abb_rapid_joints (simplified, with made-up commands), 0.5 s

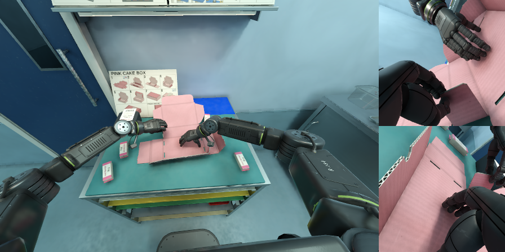R joints 66 34 -87 85 91 -43 -40, 528 -48 885, 8 2 -100, 17 99 3, 81, tips 13 -11 103, 18 89 104, 3 90 105, -11 90 102, -24 88 86. L joints 52 43 -65 85 109 -31 -81, 597 104 944, 49 -28 -82, -7 93 -36, 6, tips 15 -40 97, 17 -55 103, 4 -63 104, -10 -68 102, -23 -70 92. Torso joints 780. Base. Head -5 46. Camera 130 -8 1452, 69 -6 -72, -9 -100 0
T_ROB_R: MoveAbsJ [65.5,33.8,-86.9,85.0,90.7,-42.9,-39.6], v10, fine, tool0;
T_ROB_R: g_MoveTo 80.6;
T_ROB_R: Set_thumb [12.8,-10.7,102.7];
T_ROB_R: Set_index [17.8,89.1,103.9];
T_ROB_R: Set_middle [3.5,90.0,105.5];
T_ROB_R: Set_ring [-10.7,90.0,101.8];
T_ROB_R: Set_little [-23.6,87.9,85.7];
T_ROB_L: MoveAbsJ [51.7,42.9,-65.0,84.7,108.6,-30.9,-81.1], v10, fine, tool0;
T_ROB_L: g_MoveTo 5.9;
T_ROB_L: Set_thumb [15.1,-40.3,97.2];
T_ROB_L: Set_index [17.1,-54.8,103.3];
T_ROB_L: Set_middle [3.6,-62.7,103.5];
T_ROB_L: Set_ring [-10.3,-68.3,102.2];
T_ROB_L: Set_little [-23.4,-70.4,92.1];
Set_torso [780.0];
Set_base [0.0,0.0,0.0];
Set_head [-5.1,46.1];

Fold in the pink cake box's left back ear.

T_ROB_R: MoveAbsJ [64.9,32.8,-87.4,83.3,90.9,-43.0,-40.6], v20, fine, tool0;
T_ROB_R: Set_thumb [13.0,-6.6,103.6];
T_ROB_R: Set_index [17.6,89.8,103.7];
T_ROB_R: Set_middle [4.5,92.6,105.4];
T_ROB_R: Set_ring [-10.7,90.2,101.8];
T_ROB_R: Set_little [-23.6,88.0,85.8];
T_ROB_L: MoveAbsJ [56.9,36.5,-72.9,83.4,99.5,-25.5,-69.0], v100, fine, tool0;
T_ROB_L: g_MoveTo 9.5;
T_ROB_L: Set_thumb [13.6,-30.4,103.2];
T_ROB_L: Set_index [17.1,-53.1,104.3];
T_ROB_L: Set_middle [3.6,-54.3,104.2];
T_ROB_L: Set_ring [-10.3,-50.7,102.3];
T_ROB_L: Set_little [-23.4,-53.3,92.2];
Set_base [0.0,-0.1,0.0];
Set_head [-5.3,46.0];
